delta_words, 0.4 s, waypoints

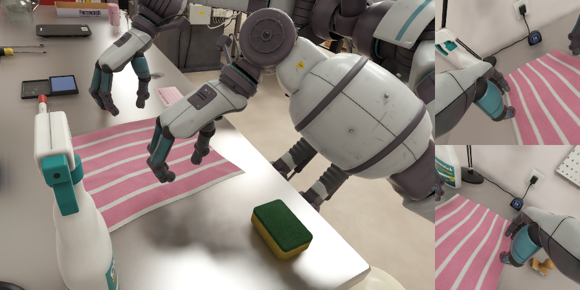R -182 331 593, 6 100 -8, -80 0 -60, 45, tips 22 25 153, 30 91 154, 6 91 154. L -29 331 397, -6 99 8, 80 0 60, 45, tips 21 -25 153, 30 -91 154, 6 -90 154. Camera 404, 7 58 81, 99 -11 0

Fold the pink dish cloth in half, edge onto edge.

R left 2 down 51 near 4 tipaway 0 open 1t500499500i500499500m500500500 L left 6 down 50 away 7 tipaway 0 open 1t500500500i500501500m500500500
